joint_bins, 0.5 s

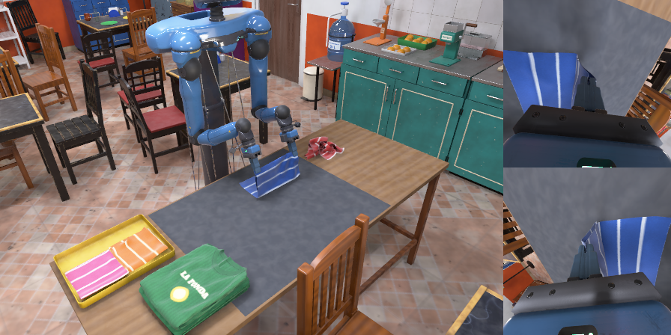R joints -17 -6 128 -9 -97 -73, 451 -135 953, 43 -2 -90, -90 4 -43, 3. L joints -18 -7 125 -7 -93 -77, 452 120 938, 43 -2 -90, 90 -5 43, 3. Torso joints 721. Base. Camera 1600 -1104 1981, -64 52 -56, 65 76 -3

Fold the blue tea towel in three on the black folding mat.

124 117 134 126 135 133 5 125 115 135 127 137 132 0 128 128 128 128
